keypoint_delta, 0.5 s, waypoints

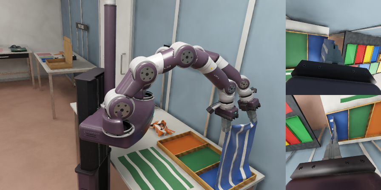R 428 504 912, 20 98 5, -50 6 86, 2. L 623 508 1038, 45 89 -7, 44 -29 -85, 3. Base. Camera 885, 2 36 93, 100 -6 0

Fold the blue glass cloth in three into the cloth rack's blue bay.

R490514514501500497497501505 L491516513504499501500501508 B500500500
